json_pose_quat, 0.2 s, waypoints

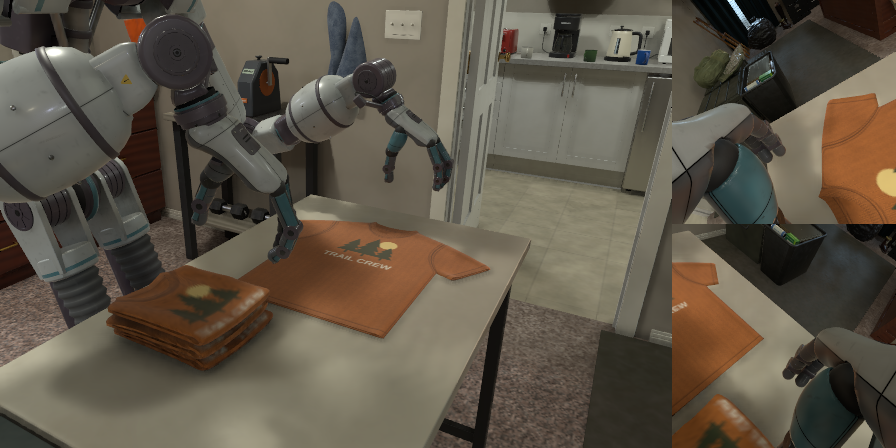R 477 -268 214, -31 10 -95, 95 13 -29, 100, tips 22 -2 153, 30 118 155, 6 119 154. L 611 319 128, -1 1 -100, -100 7 1, 98, tips 22 1 153, 30 -116 154, 6 -119 154. Base. Camera 829 -878 515, -30 87 -39, 94 33 1
{"right": {"position": [0.477, -0.268, 0.214], "rotation": [0.149, -0.655, -0.738, 0.066], "gripper": 0.100, "thumb": [0.022, -0.002, 0.153], "index": [0.030, 0.118, 0.155], "middle": [0.006, 0.119, 0.154]}, "left": {"position": [0.611, 0.319, 0.128], "rotation": [0.001, 0.683, -0.730, -0.005], "gripper": 0.098, "thumb": [0.022, 0.001, 0.153], "index": [0.030, -0.116, 0.154], "middle": [0.006, -0.119, 0.154]}, "base": [0.000, 0.000, 0.000]}

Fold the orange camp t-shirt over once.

{"right": {"position": [0.501, -0.234, 0.201], "rotation": [0.114, -0.681, -0.721, 0.048], "gripper": 0.091, "thumb": [0.022, 0.003, 0.153], "index": [0.030, 0.113, 0.155], "middle": [0.006, 0.114, 0.154]}, "left": {"position": [0.621, 0.300, 0.122], "rotation": [0.002, 0.674, -0.739, 0.001], "gripper": 0.087, "thumb": [0.022, -0.006, 0.153], "index": [0.030, -0.110, 0.154], "middle": [0.006, -0.115, 0.154]}}
